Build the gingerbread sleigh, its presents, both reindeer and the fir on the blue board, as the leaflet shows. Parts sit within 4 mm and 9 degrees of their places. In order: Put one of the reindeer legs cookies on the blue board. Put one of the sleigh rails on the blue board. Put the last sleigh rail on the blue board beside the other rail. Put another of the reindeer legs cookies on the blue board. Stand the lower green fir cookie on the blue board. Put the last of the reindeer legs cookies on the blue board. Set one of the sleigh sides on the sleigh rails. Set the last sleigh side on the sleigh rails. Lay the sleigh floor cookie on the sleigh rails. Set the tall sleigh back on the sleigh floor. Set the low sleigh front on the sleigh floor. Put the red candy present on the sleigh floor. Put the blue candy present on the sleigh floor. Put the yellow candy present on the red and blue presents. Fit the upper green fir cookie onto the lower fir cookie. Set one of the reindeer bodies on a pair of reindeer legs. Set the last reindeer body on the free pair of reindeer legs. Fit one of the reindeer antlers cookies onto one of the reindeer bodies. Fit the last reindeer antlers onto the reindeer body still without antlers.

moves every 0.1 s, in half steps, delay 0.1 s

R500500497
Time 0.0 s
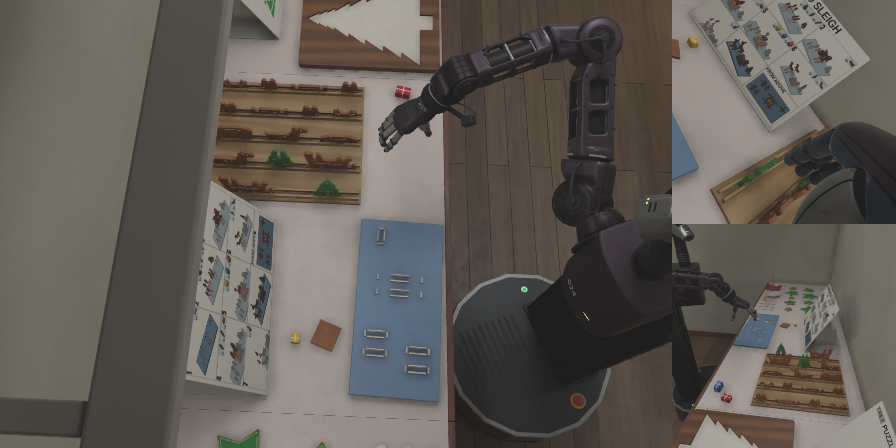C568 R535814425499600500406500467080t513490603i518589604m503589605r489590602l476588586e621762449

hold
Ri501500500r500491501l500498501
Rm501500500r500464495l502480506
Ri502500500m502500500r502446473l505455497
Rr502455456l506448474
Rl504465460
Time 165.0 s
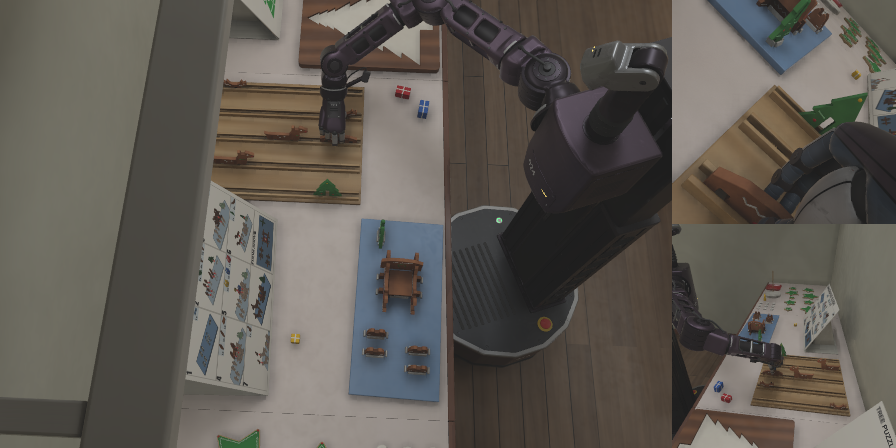C568 R498863456499600499497499400008t513529604i520550605m505550605r492533556l482532550e552790499

Rt501511496i499493498m500495498r500500498l501500498
R501496498t502516494i499492497m500494497
R501484498t501514495m500494497r500500497l501500498
R501470498i498492497m500493497l500500498
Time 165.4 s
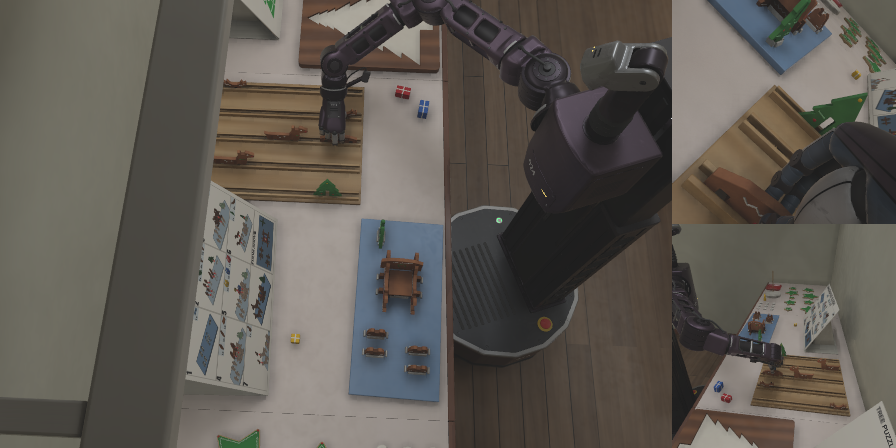C568 R498863456499600499497499400003t513532604i520548605m505548605r492534554l482533548e552790499

R501456498i498492497r500500498
R500450497t501512495m499494497r500500498l500500498
R500464497t501511496i499493498r500500498
Ri499494498m499495498r500500498l501501498
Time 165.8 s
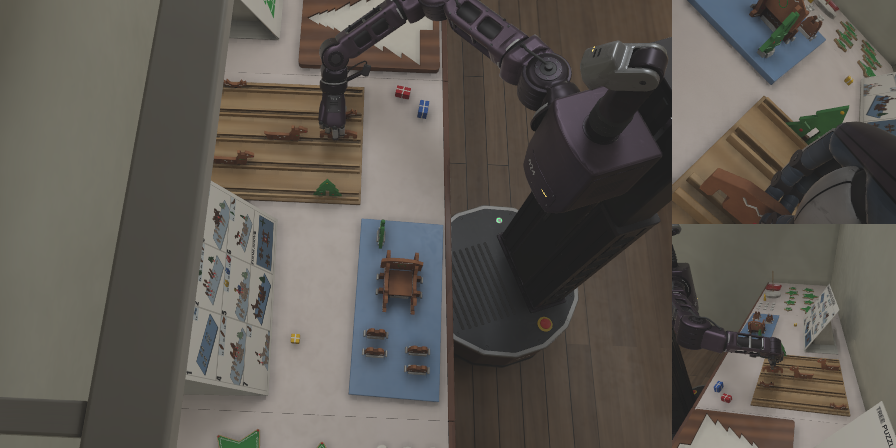C568 R498856456499600499497499400003t513532604i520548605m506548605r492534551l482533546e553787501

Rt501510497r500500498
Rm500496498r500501498l500501498
R502498494t501509497
R508488473i499495498
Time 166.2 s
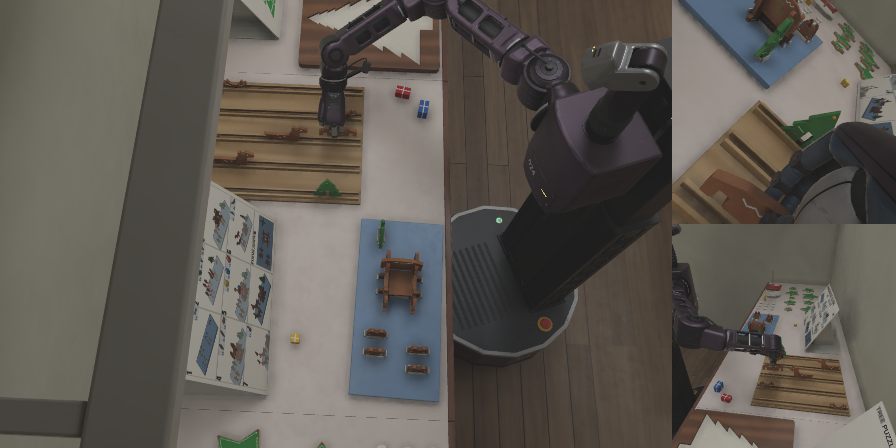C568 R498854456499600499497499400004t513531604i520547605m505548605r492534549l483534544e554787501

R516476445t501508497m500497498r500501499l500501499
R524466420500502500500m500497499
R532462406498502499500
R534464400t502510496m500496498r499501499e482484487
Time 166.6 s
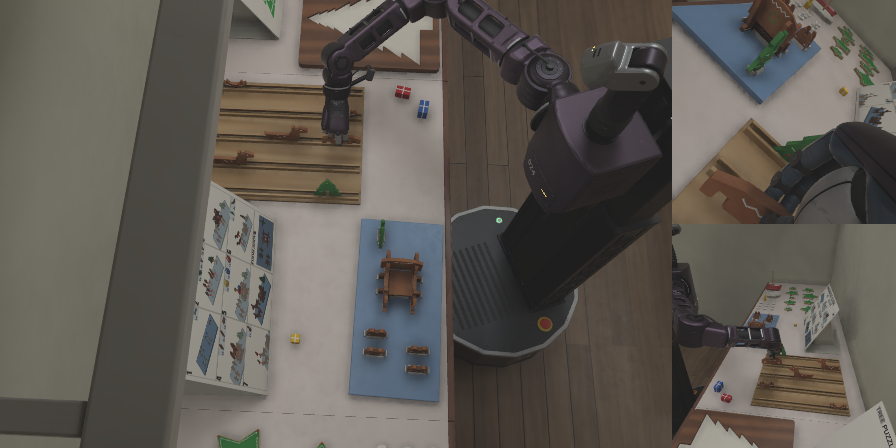C568 R501850447499600499497499400004t513531604i520547605m505548605r492535548l482535543e553786501

R533468399498502499500t502512496i499494498m499494498e475482480
R534472394m499494497e468484472
R532474393t502513495i499493497e464488466
R531476394498500499500e459484456
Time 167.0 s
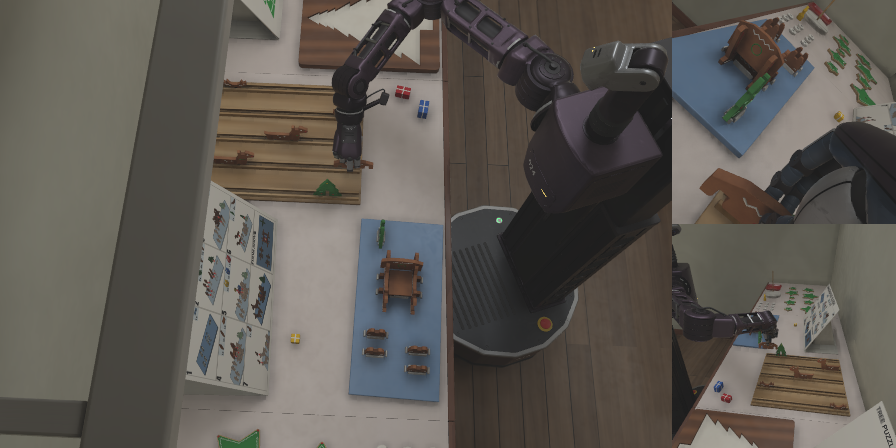C568 R507844426500600498496498400003t513531604i520548605m505548605r491536547l482535543e548782497

R530480396497502497500t501512496m500495498e455480448
R534482397
R537484397
R538484393
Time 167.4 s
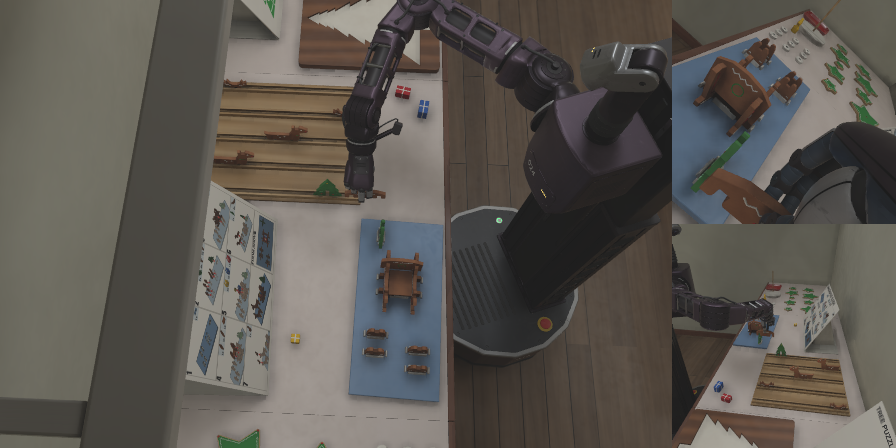C568 R514839405501600498495498400003t513531604i520547605m505548605r491536547l482535543e539778486

R537488391498502499500
R535492393t502511496e460480412
R534496397497502500500t502510496i499494498e467480413
R534498397497502500500t502510497m500495498
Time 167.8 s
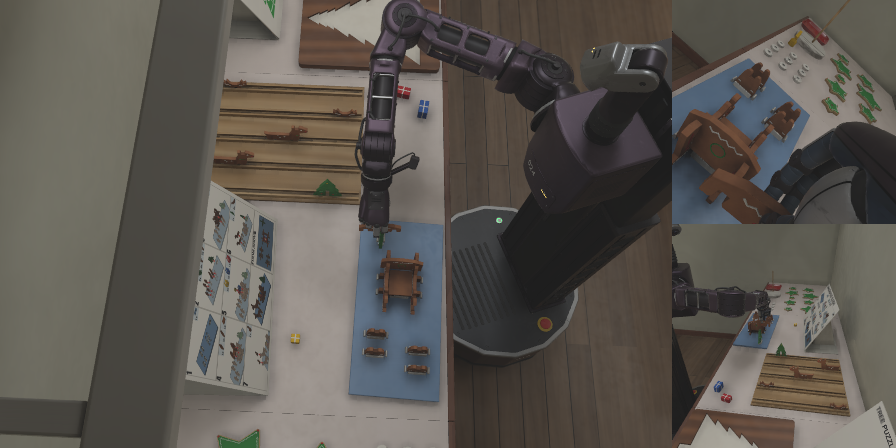C568 R521837383502600497494497400003t513531604i520547605m505548605r491536547l482535543e530775469

R534502397
R535510396
R533520404498502499500m500496498
R525532426t501509497i498495498
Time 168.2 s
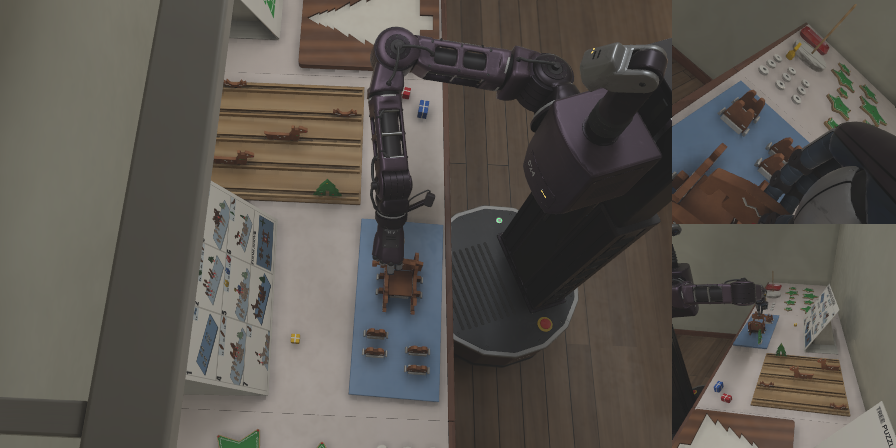C568 R527838362502600496493497400003t514531604i520547605m505548605r491536547l482535543e525774449

R514536454497500500500t501507497m500497498e497524455
R507526480t501506498i499496499
Rm499498499
Rt501510497i499495498m499496498
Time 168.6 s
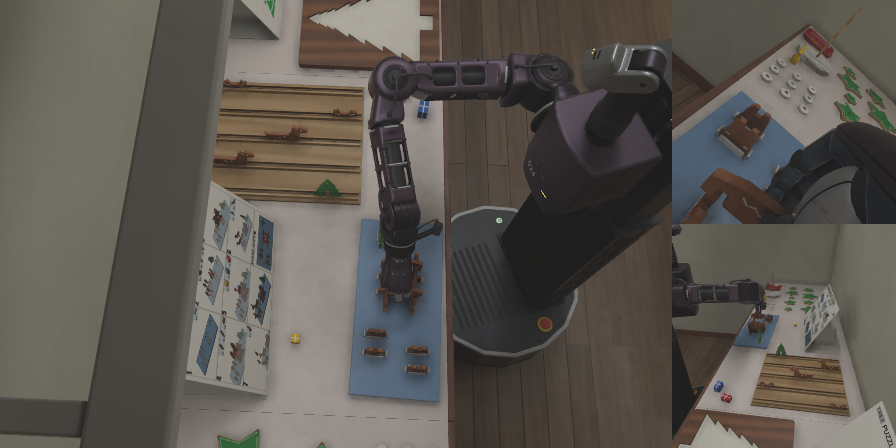C568 R531844350503600495493495400004t513531604i519547605m506547605r491536547l482535543e524778438

Rt501512496i499493498m499495498
hold
hold
R501508498503502500500t501510496m500496498
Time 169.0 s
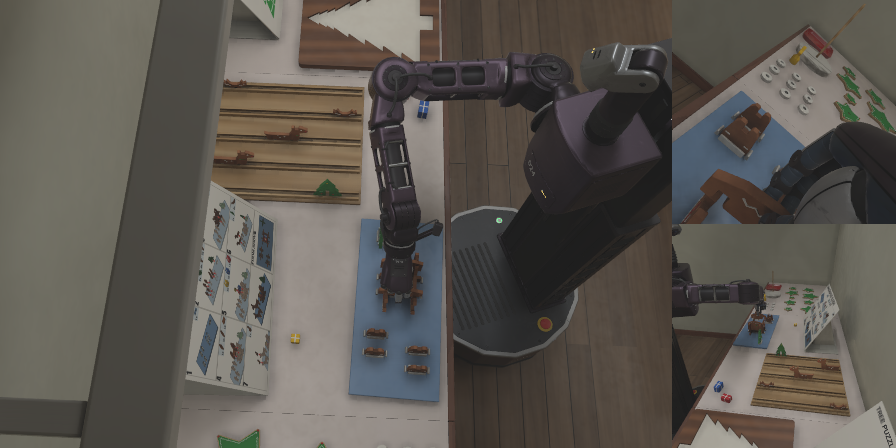C568 R531844350503600495493495400003t513531604i520547605m505548605r491536547l482535543e524778438

R504518498504502501500t501509497i498495497
R504526498t501508498i499495498m500497499
R503530497t501507498i499496498
R501530498t501510496i499494498m500496498
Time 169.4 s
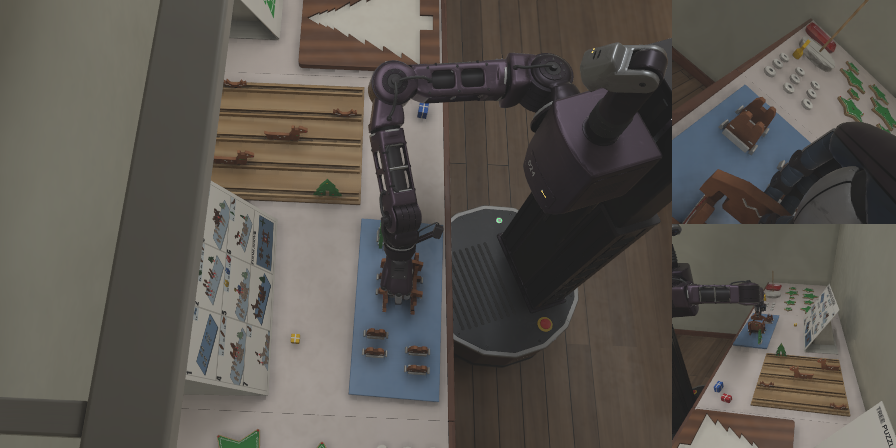C568 R531847350502600497492497400004t513531604i520547605m505547605r491536547l482535543e524780437

R503528500t501510497m500496498
R503522500t501508497i499495498
R503520500t501510497i499494498
hold
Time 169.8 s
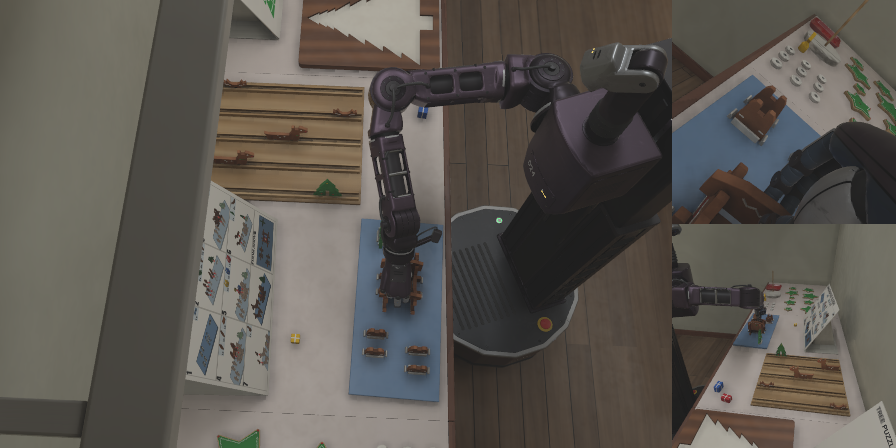C568 R531853351503600497492497400004t513531604i520547605m505547605r491536547l482535543e524784436

R501504498
hold
hold
Rt501507498i499496499m500498499
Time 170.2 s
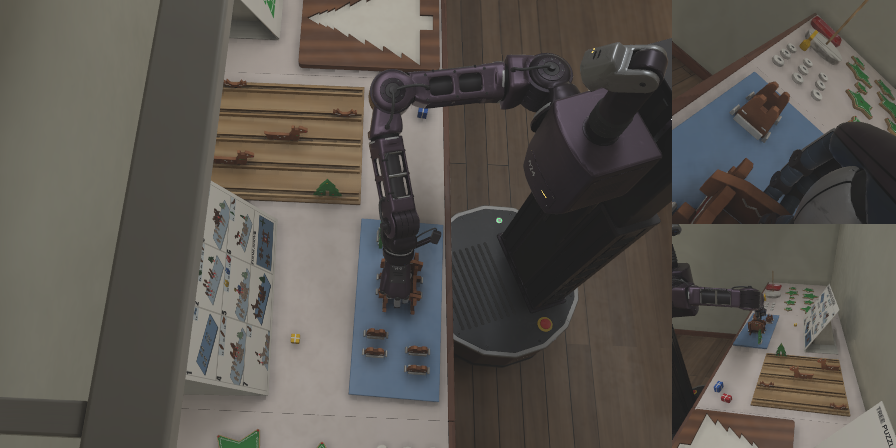C568 R531855351502600497492497400004t513531604i520547605m505547605r491536547l482535543e524786436

Rt500502500i500499500m500499500
Rt500499500i500501500m500501500
Rt500497500i500503500m500503500
Rt500495500i500505500m500505500
Rt500494500i500507500m500506500r500500503l500499503
Rr500499503
Ri500503500r500498506l501498505
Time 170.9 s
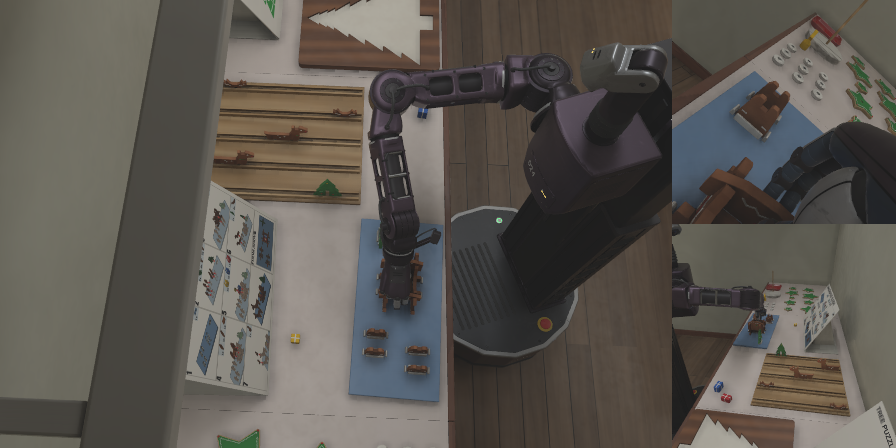C568 R531855351502600497492497400013t513526605i520552605m505552605r491536547l482535543e524786436

R503496500r500500503l500500503
R504476498r500500503
R502454501t499500500r500500502l500500501
R497444519500506500500r500500502l500500501e500456521
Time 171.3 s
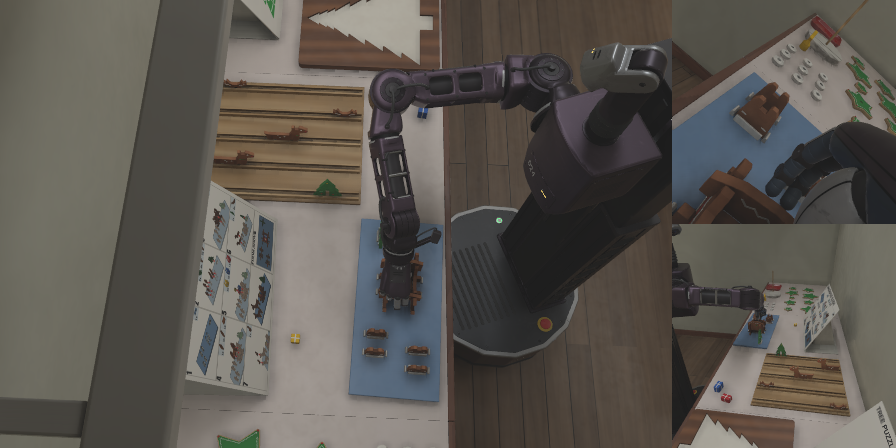C568 R531853351503600497492497400019t513523604i520555605m505555605r491535552l482534547e524785437

R492450543501514498500
R485460575501524498500r500500501l500500501
R481472598502532501500
R482484606502534501500
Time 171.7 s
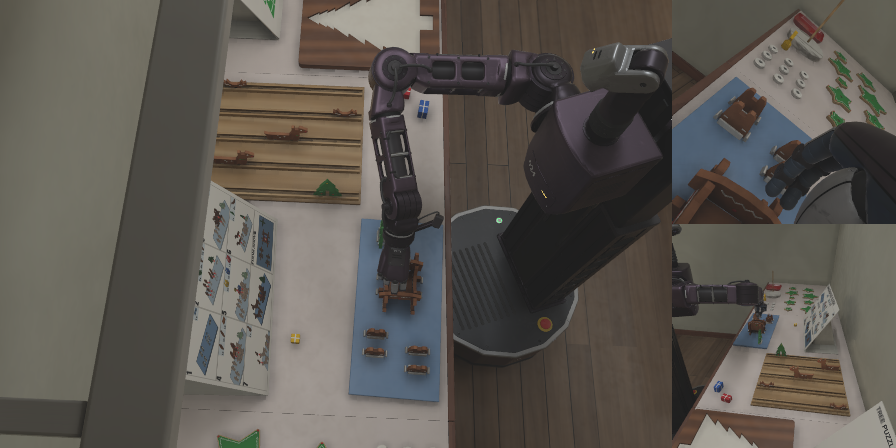C568 R529843359503600497483497402019t512523604i520555605m505555605r491535554l481534549e524777446

R485492606503536500500r500499501
R489500610501536498500
R491504611503536500500e542508603
R493508611503536500500e549506599
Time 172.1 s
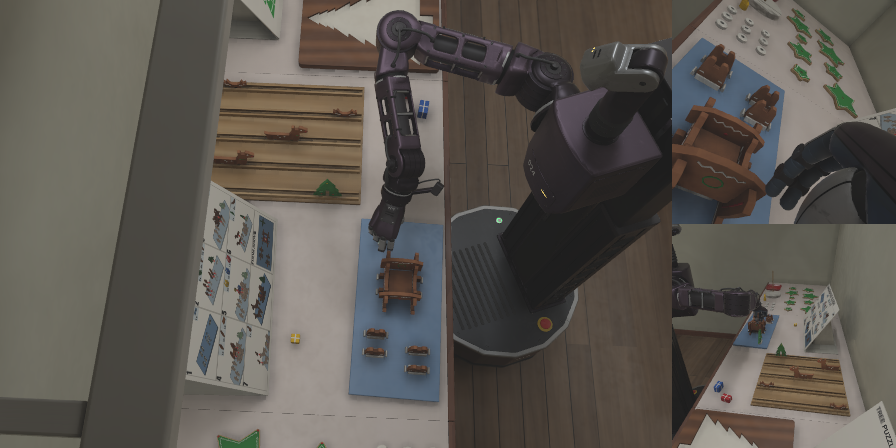C568 R525841381501600496459497409019t512523604i520555605m505555605r491534555l482534549e530778469

R495506607503536500500
R498508609503538500500
R499508608503538500500
R502510608503538500500
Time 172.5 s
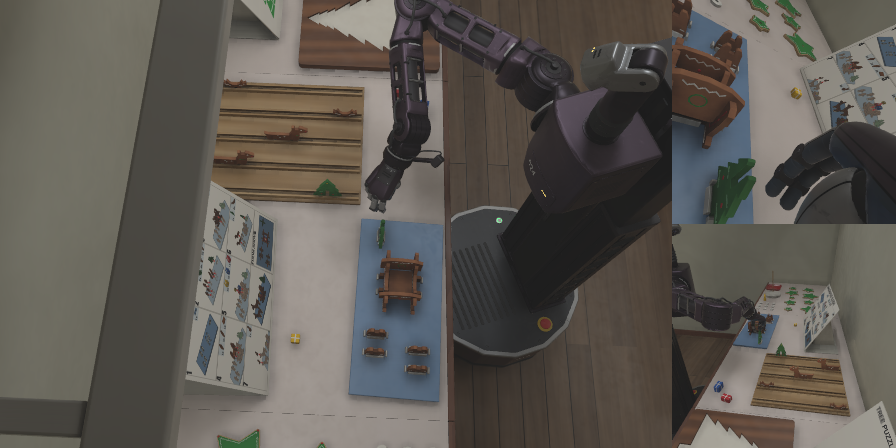C568 R524842404501600497437498423019t512523604i520555605m505555605r491533556l482534549e541781489

R506512606503536500500
R510514607503536500500
R514514608503536500500
R517516608501538498500
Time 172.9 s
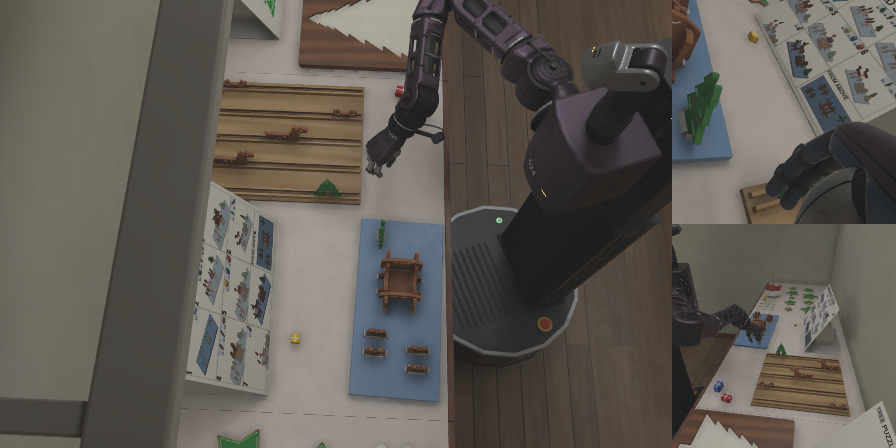C568 R524845426500600498419499442019t512523604i520555605m505555605r491533556l482534549e559784505

R519518606501538498500
R520520605503536500500
R521520603503536500500e610508527
R524520603503536500500e610510519
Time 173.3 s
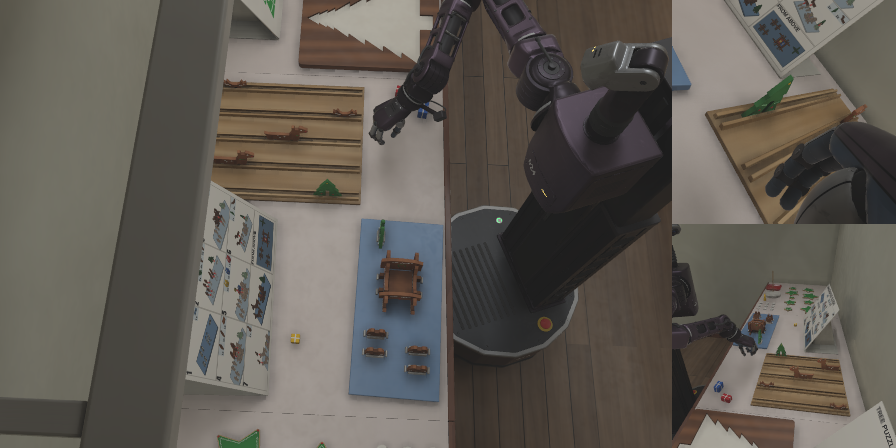C568 R528848449500600498406500466019t512523604i520555605m505555605r491533556l482534549e581785515

R527520600502536501500
R531524601503536500500
R534526598503534500500
R535528597503534500500e585498494
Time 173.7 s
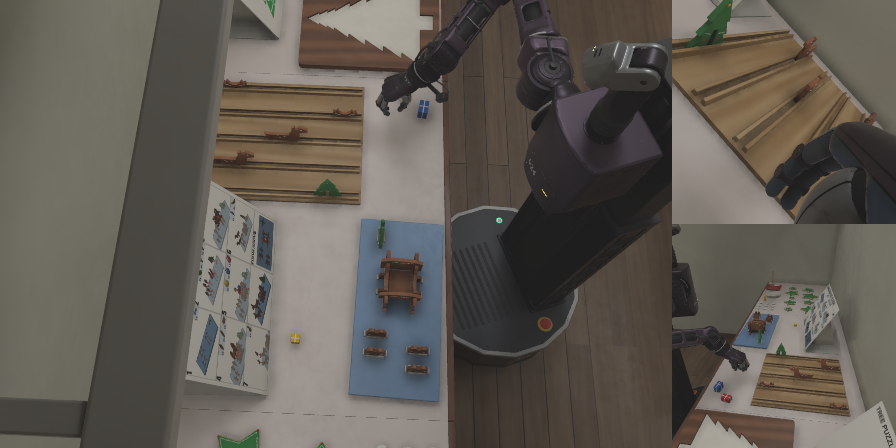C568 R533853471500600499400499491019t512523604i520555605m505555605r491533556l482534549e603786518

R536528593503534500500e577502490
R531528577501528498500e557508489
R521524555500520500500e536506492
R509516529500512500500
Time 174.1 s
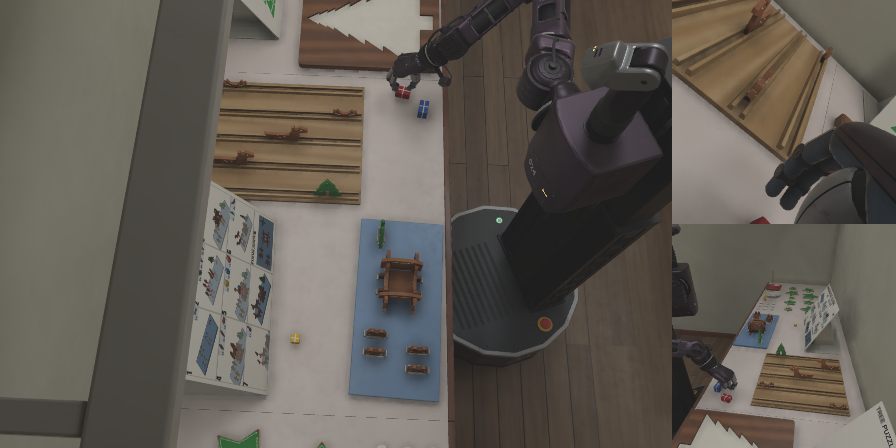C568 R541858490500600500401500513019t512523604i520555605m505555605r491533556l482534549e618787516

R502506510
hold
hold
hold
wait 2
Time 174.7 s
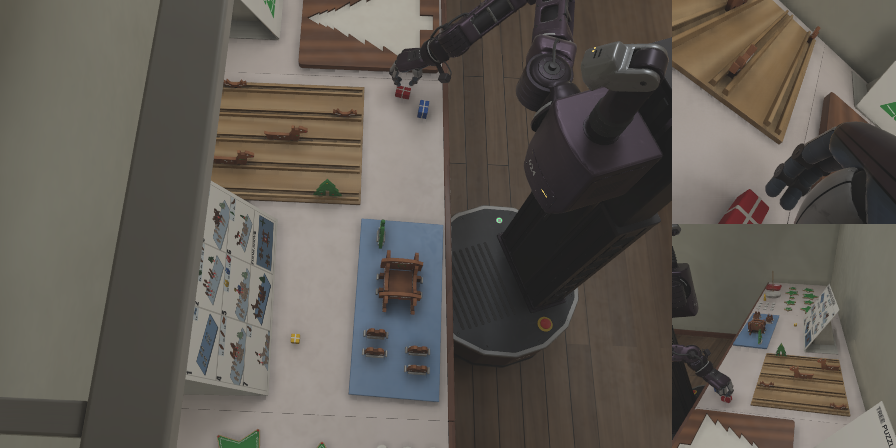C568 R542861494500600500402500519019t512523604i520555605m505555605r491533556l482534549e621787515

R497498497
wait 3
Rt500499500i499502500
Rt500492502i499510502m499494497
Rt500480502i497522502m499483480
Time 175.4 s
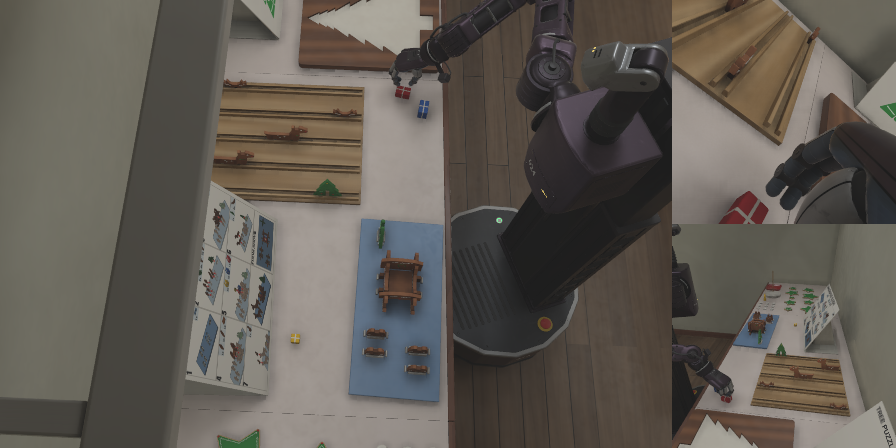C568 R542860494500600500402500519020t512523605i520556606m505555605r491533556l482534549e620787515

Rt500471499i495529499m500481465
Rt501474497i494524496m501489468
Rm501499478
Rm500501490
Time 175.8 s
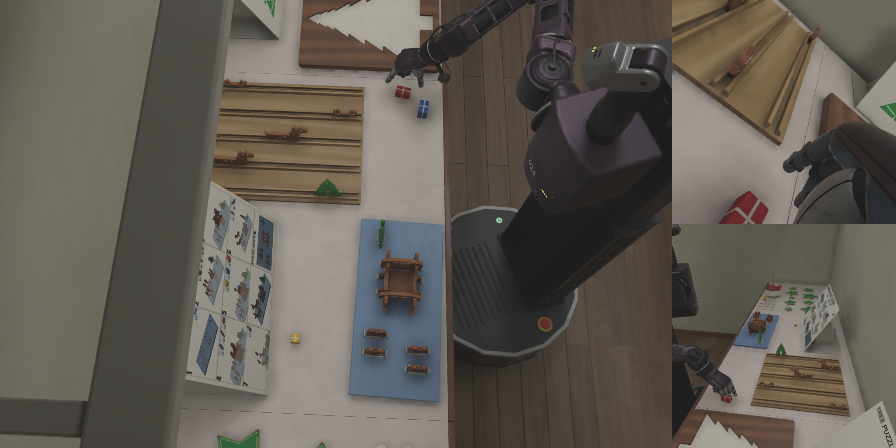C568 R542860494500600500402500519053t513494605i514586605m505536570r491533556l482534549e620787515

Rt500497499m500500494
hold
hold
hold
Rt500517501i500488501l501499501
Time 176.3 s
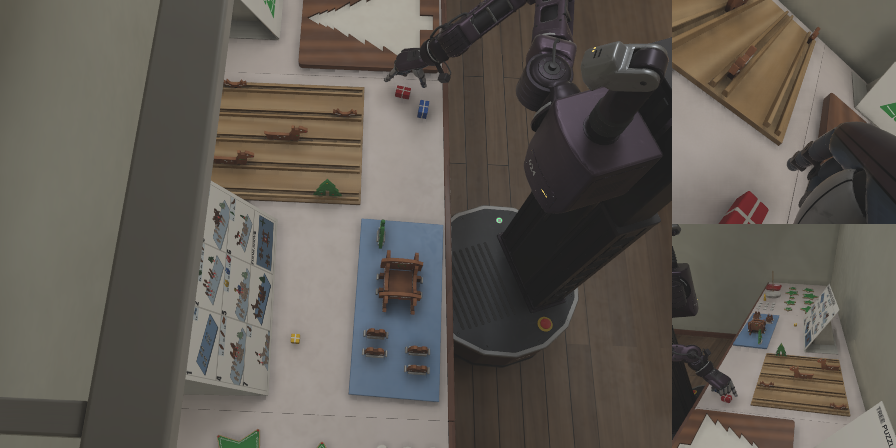C568 R542860494500600500402500519059t513490603i513587604m505536562r491533556l482534549e620787515

hold
Ri500487500
Rt499501500i499498500
Rt500507500i500494500r500500499
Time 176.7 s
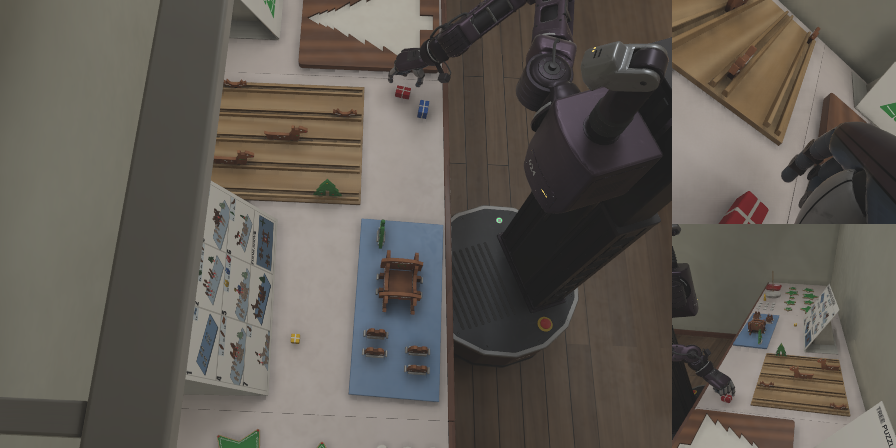C568 R542860494500600500402500519036t513506604i513574605m505536562r491533556l482533550e620787515

Rt500503500i500496500r500501500
Rt500508500i500494500r500500499
Rt501513499i501489499m500500498r500500498l500500498
R500502497500502500500t500499500i499500500m500501500r501500500l500500501
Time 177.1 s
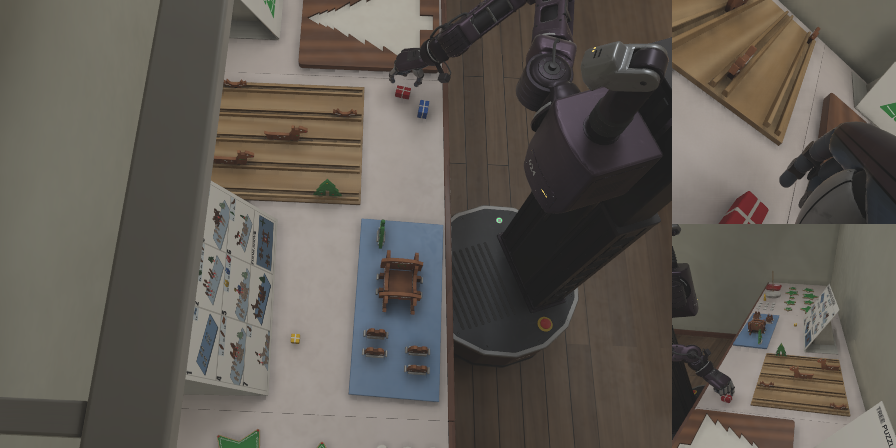C568 R542860494500600500402500519029t513510604i513569606m505536562r491534555l482533550e620787515

R498506496500508500500t500496500m500500501r500500501l500500501
R498514496500512500500i499506500m500500501l500500501
R500524494503510500500
R500530497503508500500
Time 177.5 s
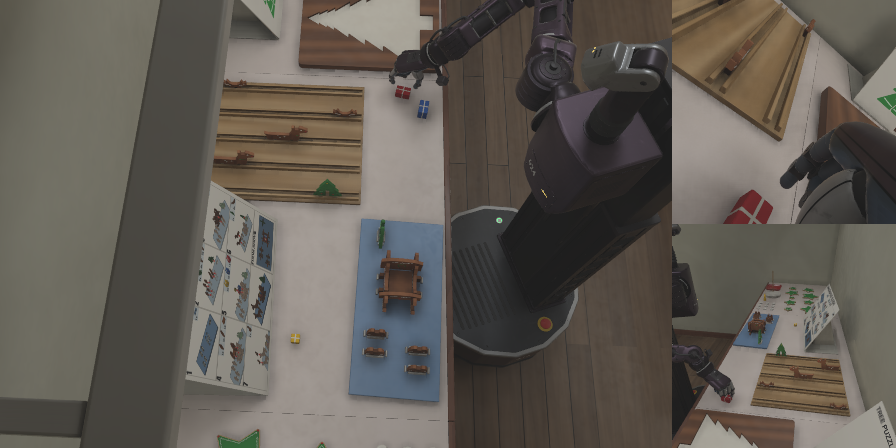C568 R542863493500600500403500524031t513509604i512570605m505537562r492533556l482533550e620789515

R498528499
R498520499
hold
hold
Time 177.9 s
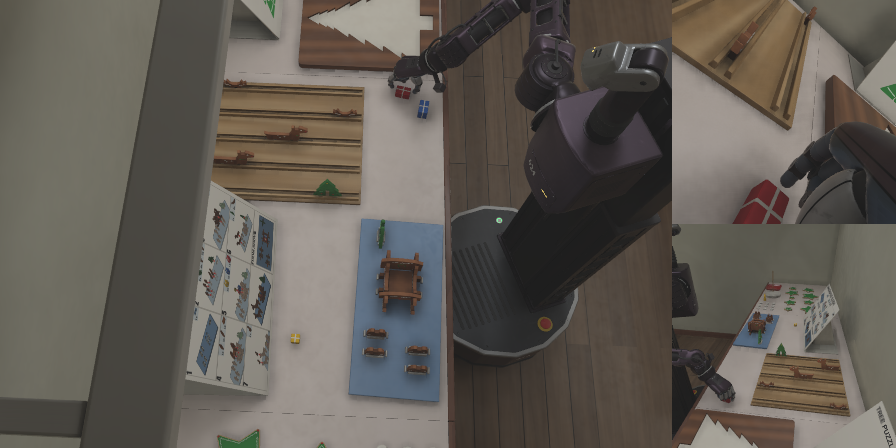C568 R542868493500600501404499527032t513509604i512570605m505537562r492533556l482533550e618793515

hold
Rt500506500i500495500
hold
Ri500495500
Rt500504500i500495500
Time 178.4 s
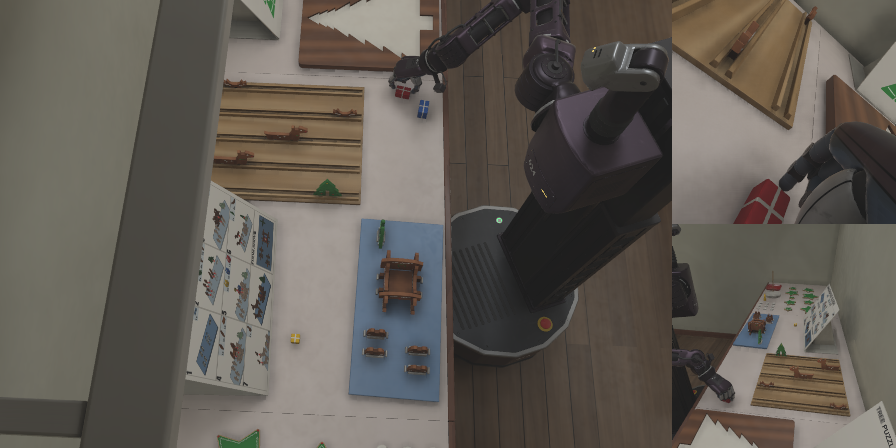C568 R541868493500600501404499527025t513513604i512566605m505537562r492533556l482533550e618793515

Rt500504500i500495500
Ri501496500r500500499
Rt501514497i502486497m500500498r500500498l500500498
Rt502525493i503475493m500500497r500500497l501500498
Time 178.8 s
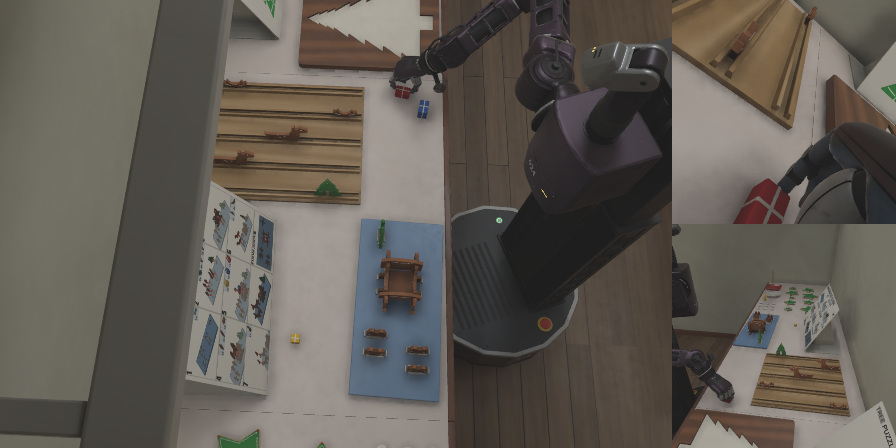C568 R542868493500600501404499527022t513515605i513563605m505536562r492533555l482533550e618793515

R500492497t502528491i503473491
R500480497m500500497r500500498l501500498
R500464497t502524493i504476493m500500497r500500498
R500452497t501520495i503480495r500500498l500500498
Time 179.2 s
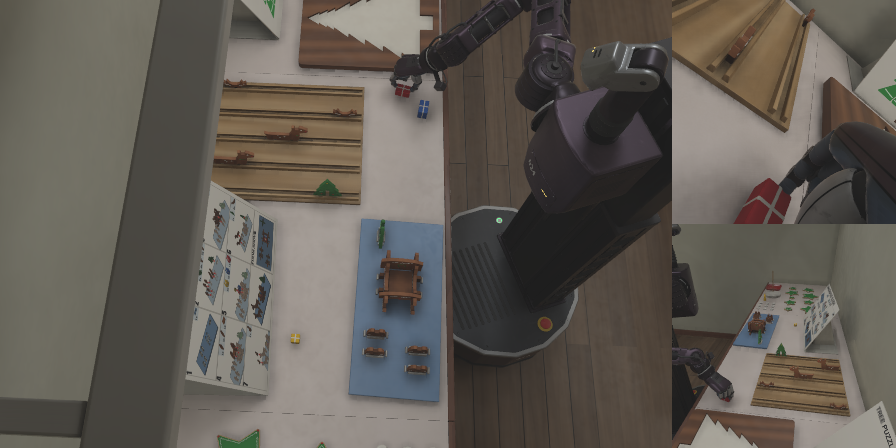C568 R542865493500600501404499527019t513517604i512562605m505537559r492533553l483533548e619792515

R500456497t501515497i503484497m500500497r500500498l500500498
Rt500511498i502488498r500500498
Rt500508499i502490499m500500498r500500498l500501498
R498500499t500506499i501493499m500501498r500501498
